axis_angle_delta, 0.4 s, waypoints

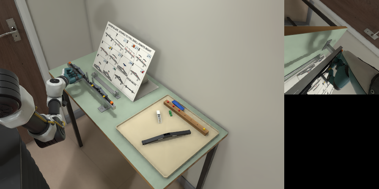R 574 -424 99, 35 -93 -13, 87 37 -34, 0, tips 19 35 105, 19 54 107, 7 43 71, -10 40 63, -20 37 58. Base. Camera -517 -358 916, 68 -27 -68, -37 -93 0

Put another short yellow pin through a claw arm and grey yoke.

position: 0.1 -0.2 0.0; thumb: 0.0 0.1 -0.1; index: 0.0 -0.2 -0.1; middle: 0.0 0.0 0.0; ring: 0.0 0.0 0.0; little: 0.0 0.0 0.0
base: 0.0 0.0 0.0
